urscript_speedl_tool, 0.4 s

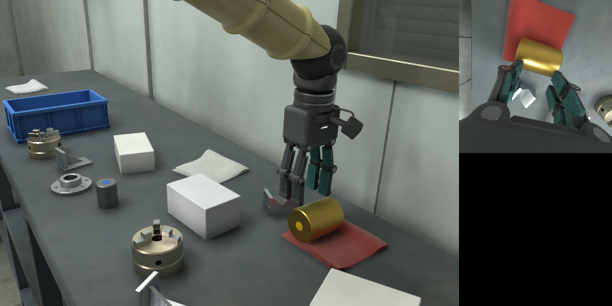R 136 334 670, -1 100 -1, -81 -1 -58, 54. Camera 1219, 0 37 93, 100 -1 0

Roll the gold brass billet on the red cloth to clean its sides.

speedl(in_tool([0.053, -0.003, 0.030, 0.00, -0.01, 0.02]), a=5)
rq_move(37)
